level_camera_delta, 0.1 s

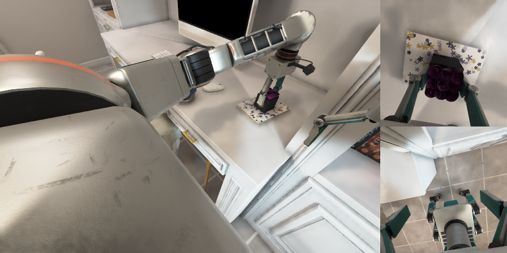R 301 284 147, 0 100 0, 59 0 -81, 144. L 327 430 551, 0 100 0, -87 0 -49, 59. Camera 490, 0 74 67, 100 0 0

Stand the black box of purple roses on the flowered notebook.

R500500500500500500501 L500500500500500500511
